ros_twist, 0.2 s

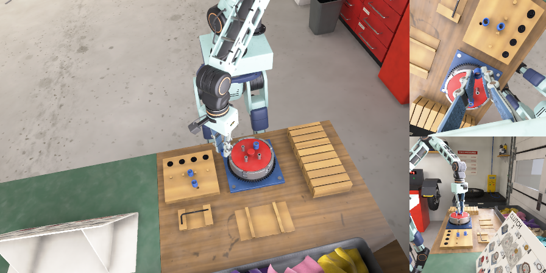R 476 -103 155, 0 0 -100, -73 -68 0, 18. Base. Camera 1024 -135 903, -63 -2 -77, 13 98 -13

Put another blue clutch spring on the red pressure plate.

twist: {linear: {x: 0.023, y: 0.216, z: 0.013}, angular: {x: -0.01, y: -0.01, z: 0.11}}
gripper: {position: 0.008}
cmd_vel: {linear: {x: 0.000, y: 0.000}, angular: {z: 0.00}}
